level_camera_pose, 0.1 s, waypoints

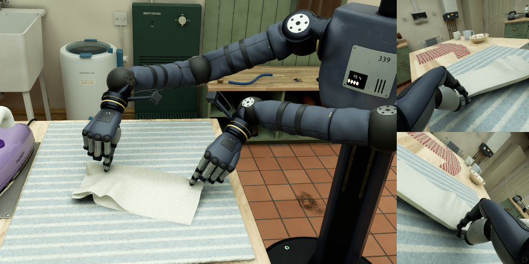R -196 568 849, -6 96 -26, -20 -26 -94, 0, tips 13 35 125, 18 48 125, 6 45 66, -10 42 58, -22 41 53. L 20 568 806, -52 84 -14, 20 28 94, 0, tips 16 -37 126, 17 -52 126, 7 -44 68, -10 -42 60, -22 -40 55. Camera 597, 2 48 88, 100 -5 0
R451642462494596474480474406000t500500500i500500500m500500500r500500500l500500500 L505642451448584486520528594000t500500500i500500500m500500500r500500500l500500500

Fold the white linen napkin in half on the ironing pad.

R451643466494597475480474406000t502510497i501492497l501499500 L506644455448584487520527594000t499490497i501506498m500500499r500500499
